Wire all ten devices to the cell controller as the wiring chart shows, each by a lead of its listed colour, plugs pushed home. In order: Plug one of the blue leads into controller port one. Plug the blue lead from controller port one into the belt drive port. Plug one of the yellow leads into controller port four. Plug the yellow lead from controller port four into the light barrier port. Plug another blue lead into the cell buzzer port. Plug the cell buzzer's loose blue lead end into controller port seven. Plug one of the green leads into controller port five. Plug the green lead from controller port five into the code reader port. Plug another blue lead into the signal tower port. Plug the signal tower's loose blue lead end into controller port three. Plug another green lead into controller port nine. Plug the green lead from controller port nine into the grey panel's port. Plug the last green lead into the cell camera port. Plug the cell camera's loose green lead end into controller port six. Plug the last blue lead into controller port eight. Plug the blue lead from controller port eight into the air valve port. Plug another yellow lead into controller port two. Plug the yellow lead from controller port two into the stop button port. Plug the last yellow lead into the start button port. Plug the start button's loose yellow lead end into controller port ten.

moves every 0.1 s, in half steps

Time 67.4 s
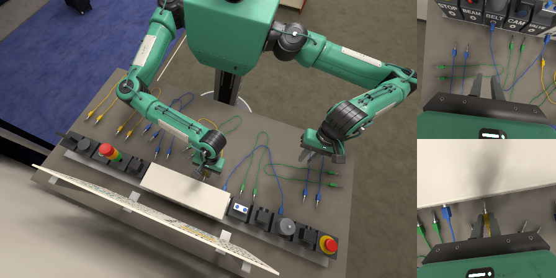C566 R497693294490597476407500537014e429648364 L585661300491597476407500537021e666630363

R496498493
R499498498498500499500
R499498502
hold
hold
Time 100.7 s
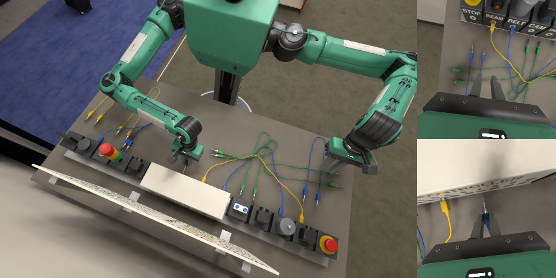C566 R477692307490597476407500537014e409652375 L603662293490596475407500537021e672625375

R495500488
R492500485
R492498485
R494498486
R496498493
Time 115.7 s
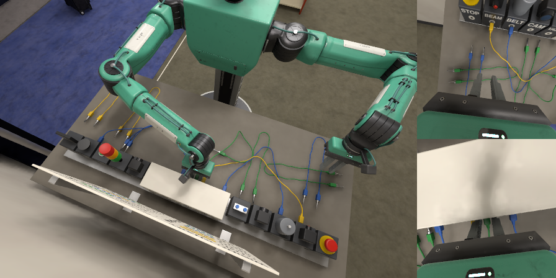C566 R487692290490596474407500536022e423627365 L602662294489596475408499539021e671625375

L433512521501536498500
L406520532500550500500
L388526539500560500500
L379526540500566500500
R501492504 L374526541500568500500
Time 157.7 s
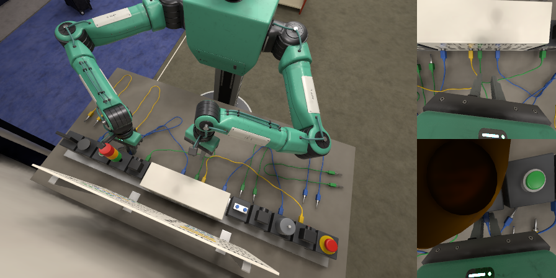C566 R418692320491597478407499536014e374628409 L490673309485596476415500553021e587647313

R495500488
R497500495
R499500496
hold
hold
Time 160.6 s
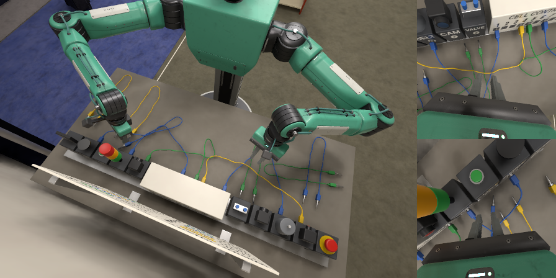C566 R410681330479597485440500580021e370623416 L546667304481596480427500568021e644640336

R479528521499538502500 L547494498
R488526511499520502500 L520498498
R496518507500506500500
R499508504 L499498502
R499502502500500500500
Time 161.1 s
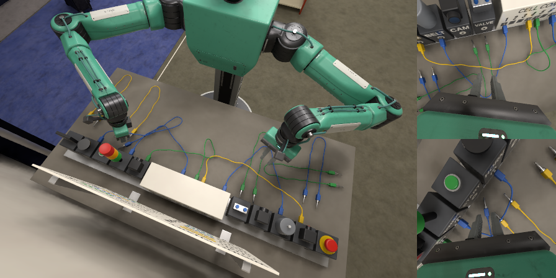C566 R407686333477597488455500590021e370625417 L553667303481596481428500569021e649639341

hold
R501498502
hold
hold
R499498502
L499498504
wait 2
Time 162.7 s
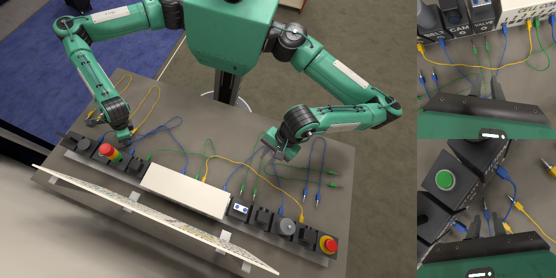C566 R407693333477597489455500589028e370627417 L552667304481596481428500569021e648639341

R500554500500496500500
R500544500
R499530502
R501518502e501504498
Re501500498
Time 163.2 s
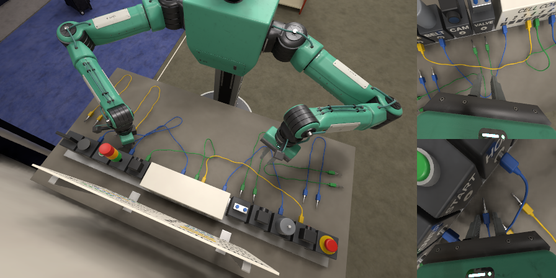C566 R407702332477597488453500589028e371632416 L552667304481596481428500569021e649639341

R501502502
hold
hold
R499502502498500499472
hold
hold
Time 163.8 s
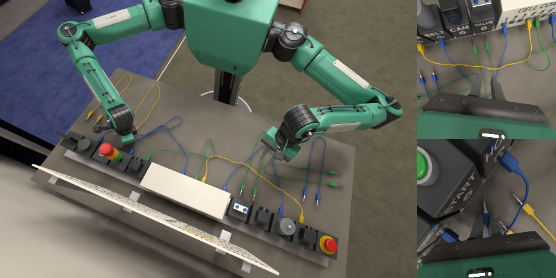C566 R407703332477597488453500588014e371632416 L552667304481596481428500569021e649639341

hold
R502490501
R502478501
R499454502
R499428502e499466502 Le495502496
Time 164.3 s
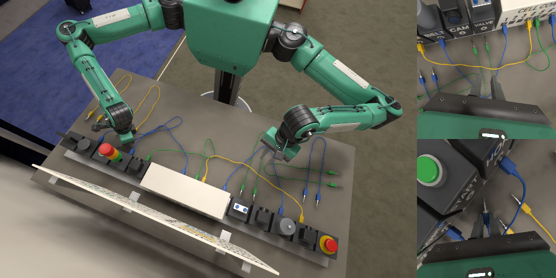C566 R407698332477597488453500588014e370630416 L552667304481596481428500569021e649639341

R509416499500498500500
R527418494502494501500
R552440487502488501500
R582466479500484500500
R602486473500480500500e538488432
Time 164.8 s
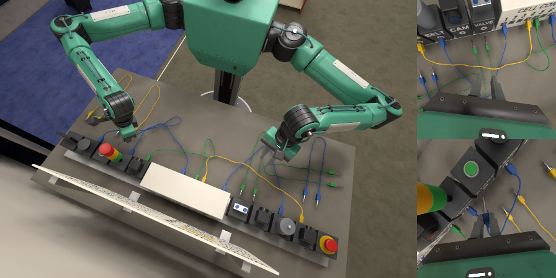C566 R418681329478597486446500584014e374623410 L552667304481596481428500569021e648639341

R612496470500478500500e546490424
R614498468500478500500e554500420
R618500469499476498500e560502422
R616500469499476498500
R614498468498478499500
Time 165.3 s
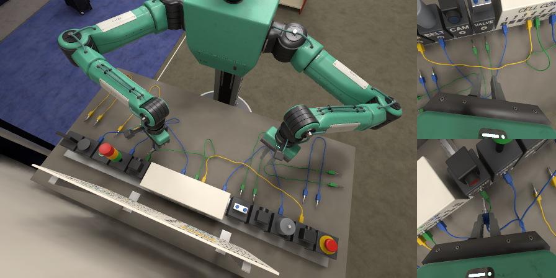C566 R449681320482597482429500571014e388622389 L552667304481596481428500569021e648639340

R616498469498478499500
R618500469499476498500e579502432
R618498469499476498500e585500436
R616498469499476498500e587504441
R614500470500478500500e592504447
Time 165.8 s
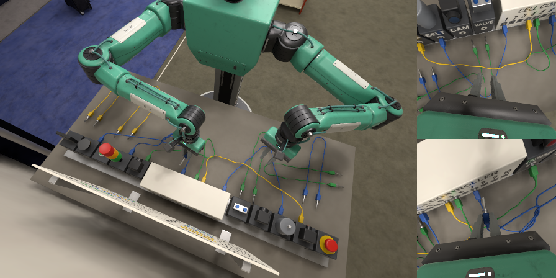C566 R481681310486597478416500554014e410622371 L552667304481596481428500569021e649639341

R614500470498478499500e594504452
R606504470499478498500
R586512466499482498500
R557528465499488498500
R525540466498494499500
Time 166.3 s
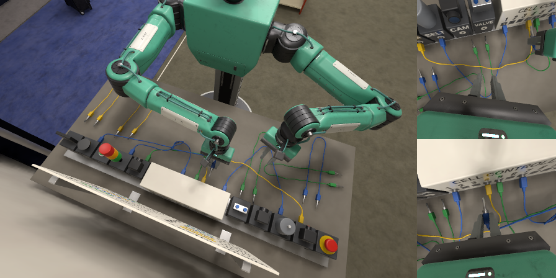C566 R506685301490597477408500538014e432625362 L552667304481596481428500569021e648639340

R503540470498498499500
R496528480
R495514490
R496506499
hold
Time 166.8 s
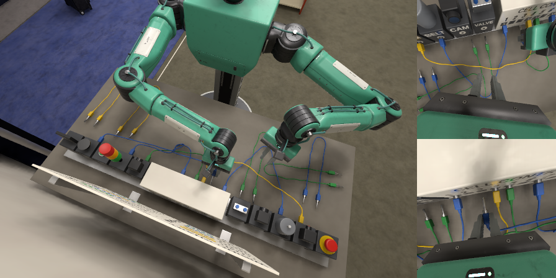C566 R506692296490597476407500537014e434630361 L552667304481596481428500569021e648639340

hold
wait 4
R498496499498498501500
R497496495496498501500
R497498491496500501500e504494499
R494500486
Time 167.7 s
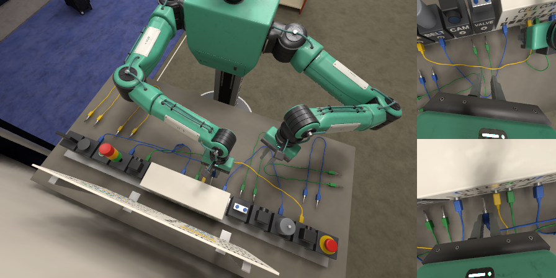C566 R505692294490596474407500536014e434629361 L552667304481596481428500569021e648639340

R493498483
R493498488
R496496493
hold
hold
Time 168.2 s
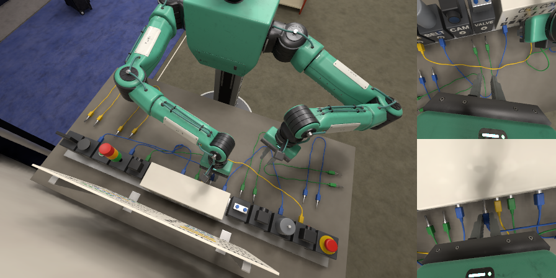C566 R504692291490596474407500536014e435629360 L552667304481596481428500569021e648639340

hold
R497498495
R494498486
R493498483
R490498478
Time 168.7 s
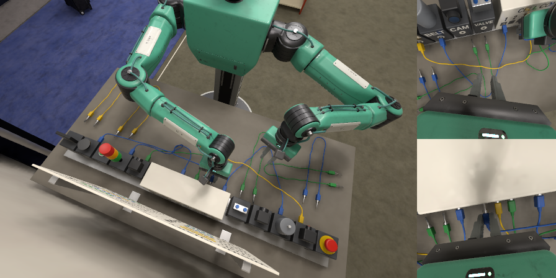C566 R503692290490596475407499537014e436630360 L552666304481596480428500569021e648639340

R488498471
R485500466
R483500461
R487500467
R490498478
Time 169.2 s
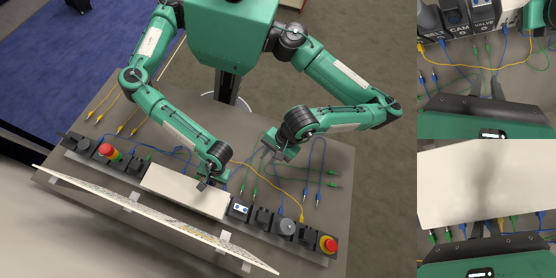C566 R501692285490596476407499537014e438630360 L552667303481596481428500569021e648639340

hold
R497498495
R499496502
hold
R501496504
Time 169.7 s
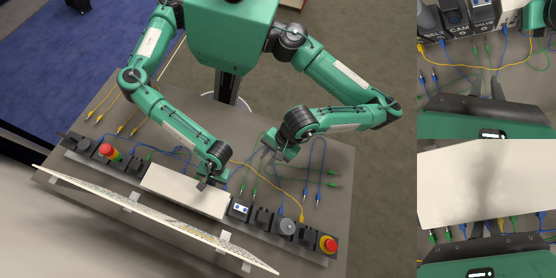C566 R501692285490596474407500537014e437630360 L552667303481596481428500569021e648639340

hold
R501496502498500499500
R501496502498500499510 L499498502
R501496502498500499507 L497504491500494500500
L495514475500486500500
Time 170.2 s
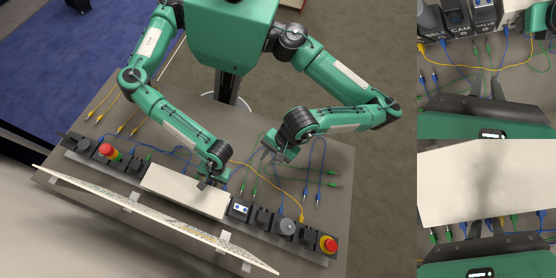C566 R502692285490596474407500536021e437630360 L552668302482596480426500567021e648639340

L491530453500472500500
L489542434500458500500
L486552424500452500500
R497498503 L486556424500452500500
R498490506 L489554442500462500500
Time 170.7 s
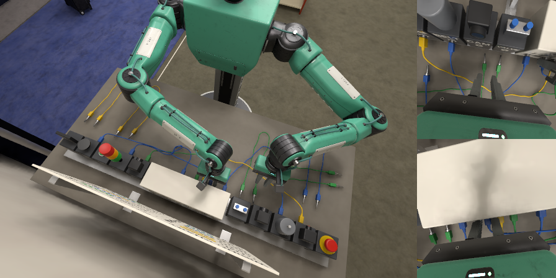C566 R501692285490596473407500537021e437630360 L549681283491597476406500534021e639645333

R500480506 L493546462500474500500
R503462511e502478499 L497532482498486499500
R502448515e495470503 L499518496
R488446526500498500500e479472506 L499506502
R469452541502494501500e453474517
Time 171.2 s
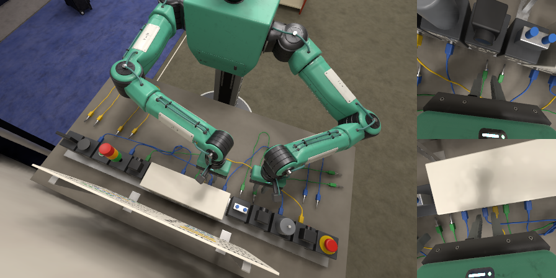C566 R500681289490596473407500536021e434624361 L549688280493597475403500526021e636649332

R438462558500490500500 Le499492498
R416476577500488500500
R402480589502486499500
R395486595502484499500
R393486595502482501500e383496581
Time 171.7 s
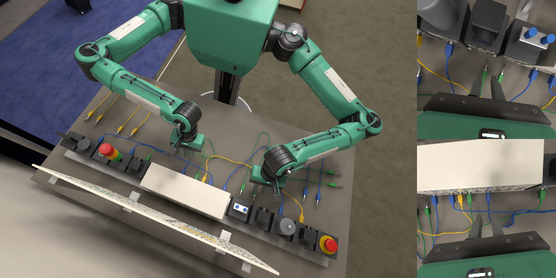C566 R477675310494596472403501523021e406620374 L548688280493597475403500526021e636648332

R393488595502482501500e391494590
R393488595502484501500e396496600
R394488593502484501500e404500609
R392486594502484501500e411502619
R393486595502484499500e418508630
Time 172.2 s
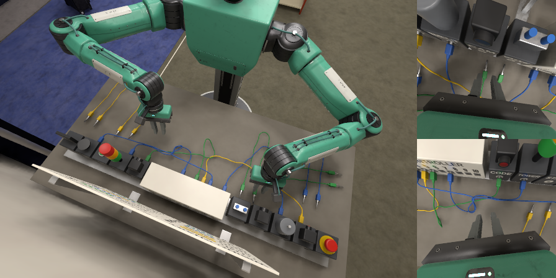C566 R448671335498596472400500508021e378619403 L548688280493597475403500526021e637648332

R394488593502484499500e428508639
R394488593502484501500
R400488588502484501500
R413490578502486501500
R436492558502490501500
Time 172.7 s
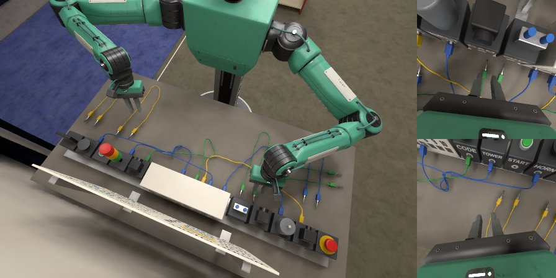C566 R423669358502596473400500494021e363622441 L548688280493597475403500526021e636648332

R460494536502494501500
R480498517
hold
hold
hold
L501510502500500500507
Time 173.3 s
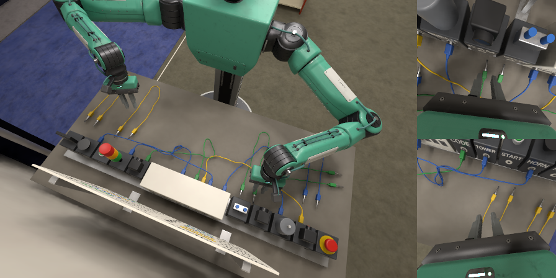C566 R419668361502596473400500492021e362623450 L548688280493597475403500526021e636648332

L503524503
L505542504
L505554504500502500500
L503556503
L503546503
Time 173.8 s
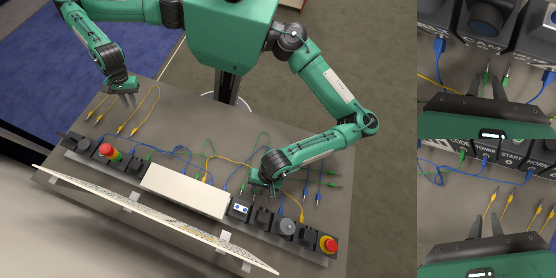C566 R419668361502596473400500492021e362623450 L549700280493597475404500527028e637652334

L501530504
L499518502
hold
hold
hold
hold
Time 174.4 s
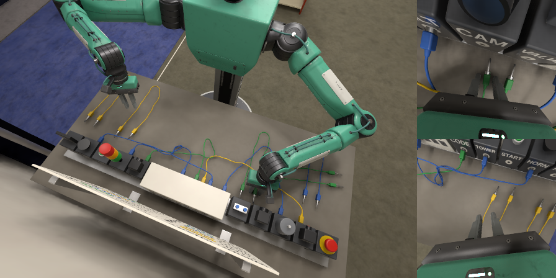C566 R419668361502596473400500492021e362623450 L549705280493597475404500527028e637654334

L501498502500500500472
hold
hold
hold
L499496502
L501484502
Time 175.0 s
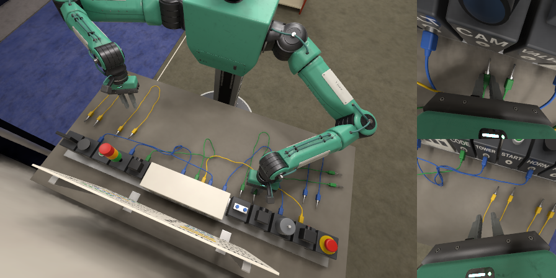C566 R419668361502596473400500492021e362623450 L549704280493597475404500527014e637654334

L501466502
L501436502
L497414503
L483410509
L465424519
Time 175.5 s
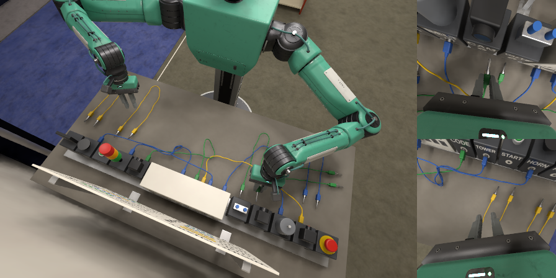C566 R419668361502596473400500492021e362623450 L548687281493597475404500527014e636649332

L438452531500502500500e450490464
L414478543500504500500
L401492549500504500500
L396498554500504500500
L391502554500504500500
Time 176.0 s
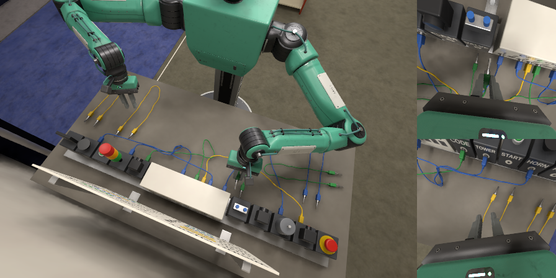C566 R419668361502596474400500492021e362623449 L525681292493597475405500530014e618650322

L391502554500504500500
L391502554502504501500e396508470
L393502555501504502500
L393502555499504502500e395496480
L393502555499504502500e396478483
